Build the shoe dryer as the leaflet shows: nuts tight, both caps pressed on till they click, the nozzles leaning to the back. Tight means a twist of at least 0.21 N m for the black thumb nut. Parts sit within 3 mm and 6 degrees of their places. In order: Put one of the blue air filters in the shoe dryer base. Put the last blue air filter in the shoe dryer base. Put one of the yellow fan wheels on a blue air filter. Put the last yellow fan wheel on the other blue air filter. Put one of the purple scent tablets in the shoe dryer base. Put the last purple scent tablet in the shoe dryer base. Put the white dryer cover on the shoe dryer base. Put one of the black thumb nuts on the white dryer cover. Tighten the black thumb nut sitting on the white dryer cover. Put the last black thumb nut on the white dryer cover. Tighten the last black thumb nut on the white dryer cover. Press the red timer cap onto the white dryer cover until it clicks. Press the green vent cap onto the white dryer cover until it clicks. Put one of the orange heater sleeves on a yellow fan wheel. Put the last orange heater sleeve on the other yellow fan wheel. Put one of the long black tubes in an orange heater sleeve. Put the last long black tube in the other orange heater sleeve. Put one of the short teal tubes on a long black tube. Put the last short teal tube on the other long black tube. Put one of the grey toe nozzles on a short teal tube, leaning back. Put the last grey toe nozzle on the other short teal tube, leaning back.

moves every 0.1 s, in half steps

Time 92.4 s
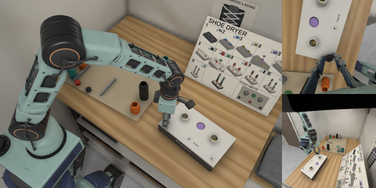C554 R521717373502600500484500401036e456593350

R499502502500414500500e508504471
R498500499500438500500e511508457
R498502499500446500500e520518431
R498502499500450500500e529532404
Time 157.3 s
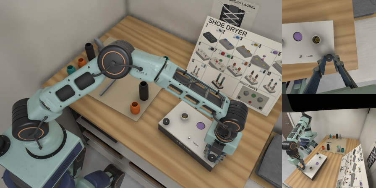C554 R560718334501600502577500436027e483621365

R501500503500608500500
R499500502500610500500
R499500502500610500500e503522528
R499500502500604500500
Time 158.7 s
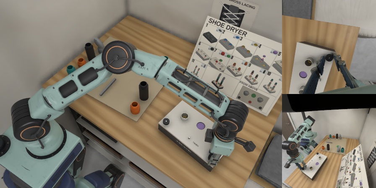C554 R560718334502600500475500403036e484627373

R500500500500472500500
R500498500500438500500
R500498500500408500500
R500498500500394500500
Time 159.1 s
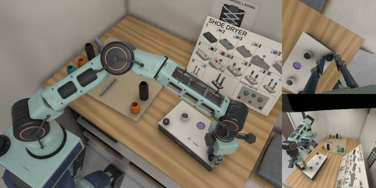C554 R560717334502600501509500400036e483624370

R501500498500392500500
R500502500500394500500
R500500500500392500500
R499500502500390500500
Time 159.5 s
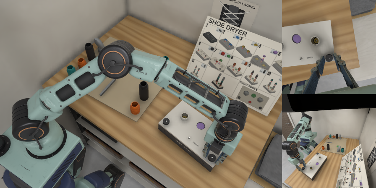C554 R560718334501600502585500447036e483621365

R500498500500390500500
R500500500500394500500
R500498500500392500500
R500500500500390500500
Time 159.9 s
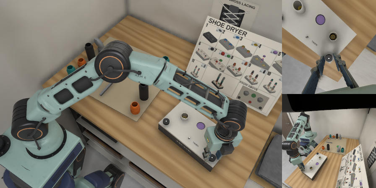C554 R561717334499600501596500527036e481618360

R500500500502392501500
R500500500500392500500
R501498498500392500500
R500500500500392500500
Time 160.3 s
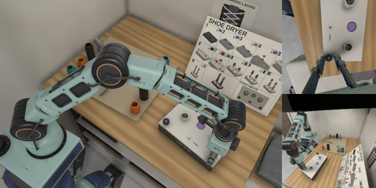C554 R561717335499600501554500584036e481616354

R502500501500392500500
R499500502500392500500
R500500500500392500500
R500500500500394500500
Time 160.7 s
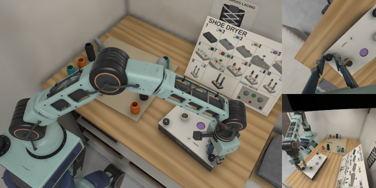C554 R560717335499600499464500593036e480614348

R502500501500400500500
R500500500500428500500
R500500500500460500500
R500500500500482500500
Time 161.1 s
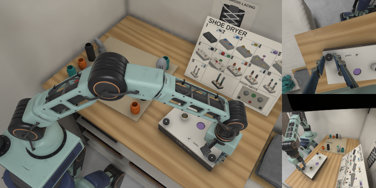C554 R560717335499600498420500560036e480614344

hold
hold
R500500500500502500480
hold
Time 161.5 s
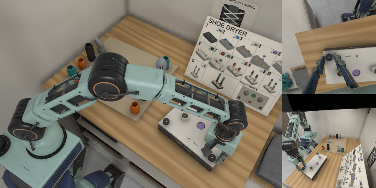C554 R560717335499600498419500558036e480614344

R500500500500500500500
hold
R500500500500502500500
R500502500500514500500
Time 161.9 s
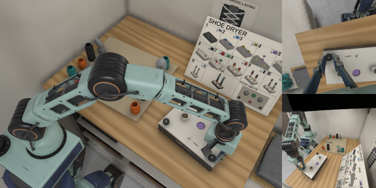C554 R560717335499600498419500559026e480614344

R500502500500532500500
R500502500500564500500
R499502502500594500500
R499502502500606500500
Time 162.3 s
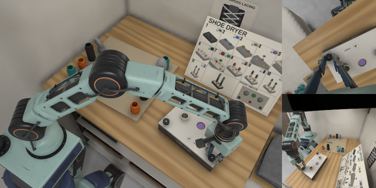C554 R561717335499600499454500589025e480614347

R499502502500608500500
R499500502500610500500
R499500504500610500500
R499500504500612500500e505510535
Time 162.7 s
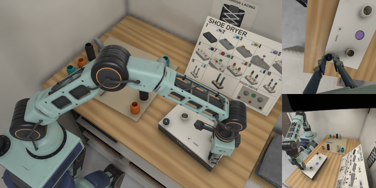C554 R561717334499600500534500594025e481615353

R499500504502606501500
R499500504502578501500
R501500504500546500500
R501500504500522500500
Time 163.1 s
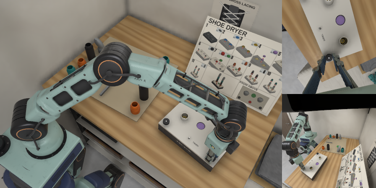C554 R561717334499600501580500560027e481617358

hold
hold
R501500503500532500500
R501500503500558500500
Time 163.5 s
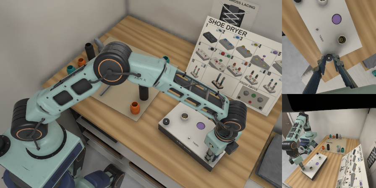C554 R561717334499600501584500554027e481617359

R501500503501542498500
hold
hold
R502500501502498501515
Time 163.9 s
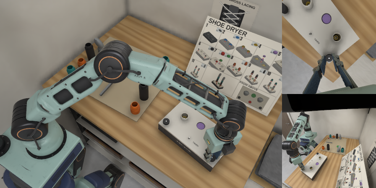C554 R560717334500600501595500531025e481618360

R502500501502498501511
hold
R500500500
R500498500
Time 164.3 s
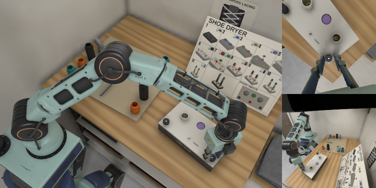C554 R561717335499600502595500532036e482618360

R500484500
R496470501
R479468512
R460472524500498500504
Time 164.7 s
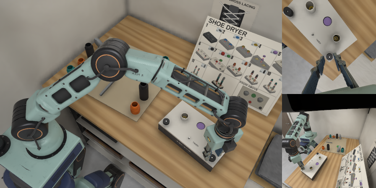C554 R559712336499600502595500532036e479614360

R439478542500494500500
R422484554500490500500
R413490561499490502500
R413494561499490502500
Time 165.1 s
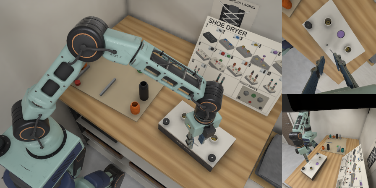C554 R543709347500600502593499537036e465602366

R411498562499488502500
R410500564499488502500
R415502564499488502500
R414504566499488502500
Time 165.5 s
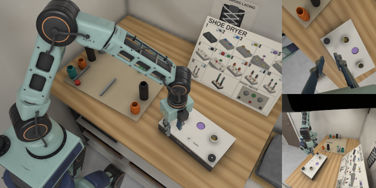C554 R526709359500600502590499544040e449592370

R413500563499488502500
R415498557501488503500
R414498559501488503500
R415500562501488503500
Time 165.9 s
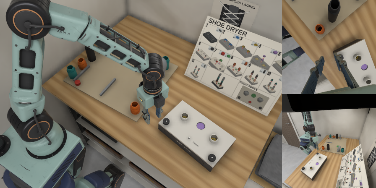C554 R505709375500600501584499554040e435585368

R415500562499488502500
R416500560499488502500
R411500560501488503500
R411502562502488501500
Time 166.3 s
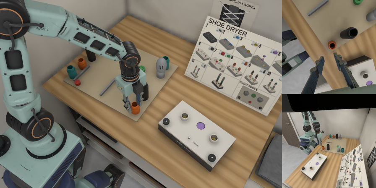C554 R486709389499600501579500561040e424581364

R411504560500488500500
R410504560499488502500
R409502562501488503500
R411502560501488503500
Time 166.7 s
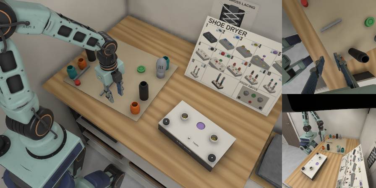C554 R466709403500600501573500569040e417580360

R411504560501488503500
R411508562501488503500
R413510563501488503500
R415510562501488503500
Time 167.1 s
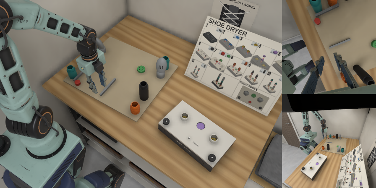C554 R449711415499600501567500574040e414580362

R417516562501488503500
R417520562502488501500
R418524561502488501500
R422526556501490503500
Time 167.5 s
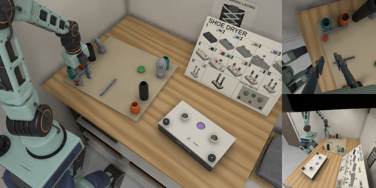C554 R428715430500600501559500581040e411582372

R437528548501490503500
R449530537501490503500
R469526523502494501500
R483520511502496501500
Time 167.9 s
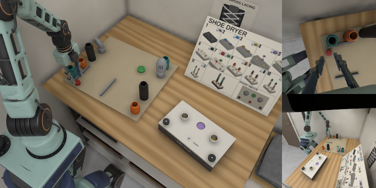C554 R418721438499600500554500584040e409585382

hold
R500502500
hold
hold
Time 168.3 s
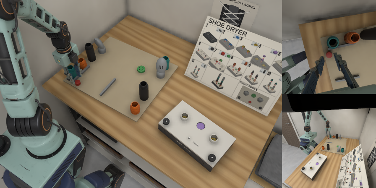C554 R416723439499600501553500585040e409586383

R500512500
R500522500
R500528500
R502528501
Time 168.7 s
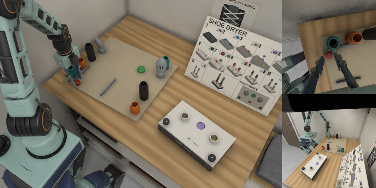C554 R416727439499600501553500585040e409587386

R500522500
R499514502
R498506499
R500502500
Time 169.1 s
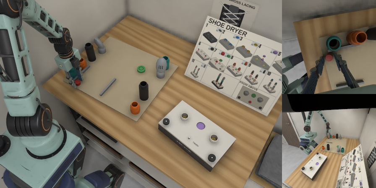C554 R416730439499600501553500585040e409588389

hold
R500500500500500500475
hold
hold
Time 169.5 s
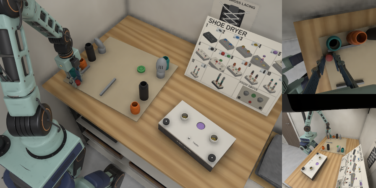C554 R416730439499600501553500585028e409588389

hold
hold
hold
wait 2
R502482501
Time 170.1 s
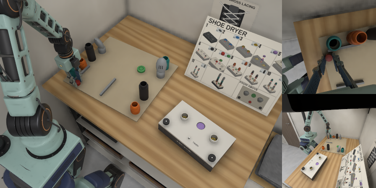C554 R416730439499600501553500585027e409588389

R507462498
R526448486
R550444471
R572450457
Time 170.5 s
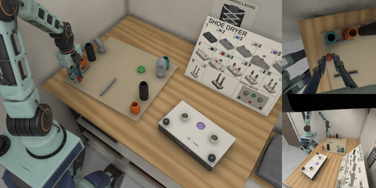C554 R422720436498600501553500585027e410584378

R583460448
R589468444
R590474440
R590480440
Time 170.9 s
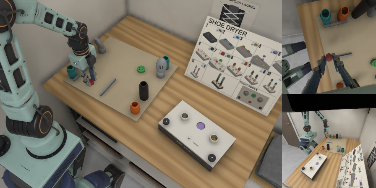C554 R441712424498600502553500585027e414581366

R593484439
R592488441
R594490441
R592492441
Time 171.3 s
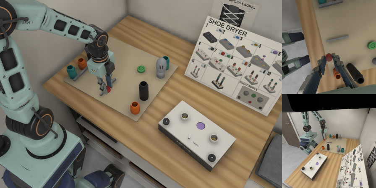C554 R461709410498600502553500585027e417580362

R592494441
R592494441
R592494441
R592496441
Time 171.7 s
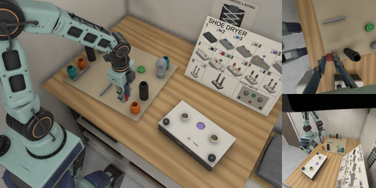C554 R479708398498600501553500585027e423581363

R590498440
R591498438499498497500
R593498439
R594500441
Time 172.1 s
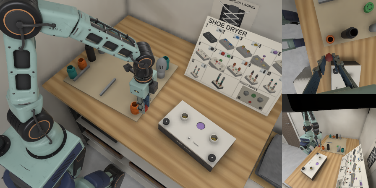C554 R501707383498600501552500585027e433584367

R596502442
R595502440
R593502439
R590502440
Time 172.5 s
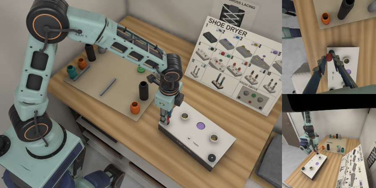C554 R520707371498600501552500585027e448591369

R588502441
R577502448
R562504460
R540504476
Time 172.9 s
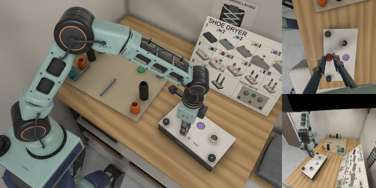C554 R539708358498600501552500585027e461598367

R524504485
R511502493500500500500
R503502497
hold
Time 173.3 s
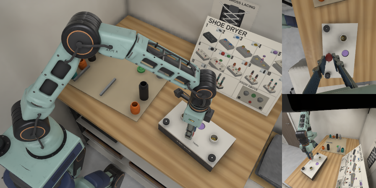C554 R542709356498600501552500585027e464600367

hold
R499512502
R499526502
R497530501
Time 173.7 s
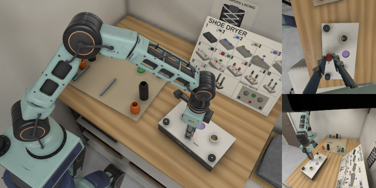C554 R542711356498600501552500585027e465601367

R498524499
R498520499
R502518501
R502510501
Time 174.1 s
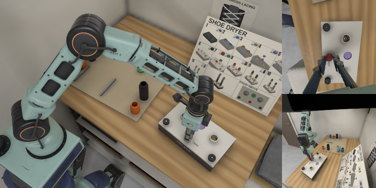C554 R542715356498600501552500585027e466603367

hold
hold
R500500500
hold
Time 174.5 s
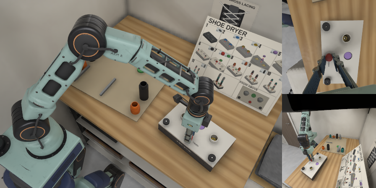C554 R542717356498600501552500585027e467603367

R500506500
R500510500
R500512500
R501514503
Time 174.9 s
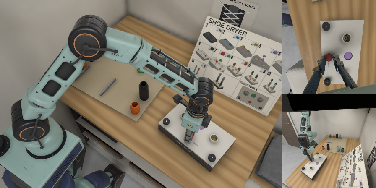C554 R542717356498600501552500585027e467603367

R501518503
R499520502
R499522502
hold
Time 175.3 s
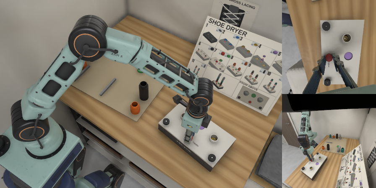C554 R542718355499600501552500585027e467604367

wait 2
R499512502
R499506502500500500514
R499506502500500500512
hold
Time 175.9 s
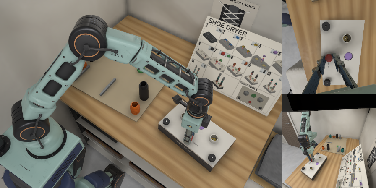C554 R542718356499600501552500586030e467604367

R500500500
R500494500
R500482500
R497466501500500500515
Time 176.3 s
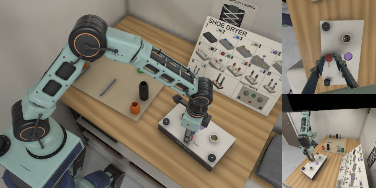C554 R542717356498600501552500585039e467603367

R488448517500498500500
R476438538500496500500
R464446562500494500500
R454458579499492502500
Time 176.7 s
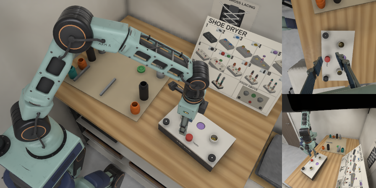C554 R538706362499600501550500586054e458597369

R450468589499490502500
R449476592500488500500
R449484592500486500500
R453492594499488502500
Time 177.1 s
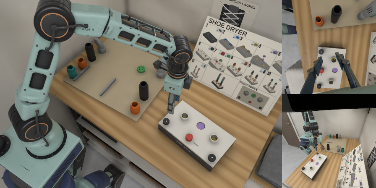C554 R526699384499600500541500591054e447591373

R456498597501488503500
R457500601502488501500
R457502601500488500500
R459504602500488500500
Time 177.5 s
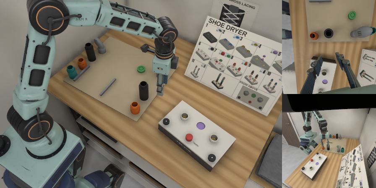C554 R517699406499600500533500594054e442591379

R458506604502488501500
R457508601502486501500
R459512600500486500500
R460520596500488500500
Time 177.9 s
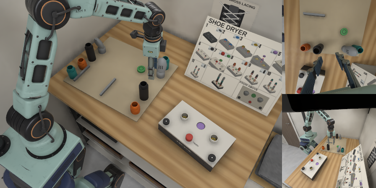C554 R508701429499600500523501597054e440594387

R461528594502488501500
R460536592502488501500
R462546584502488501500
R466554575502488501500
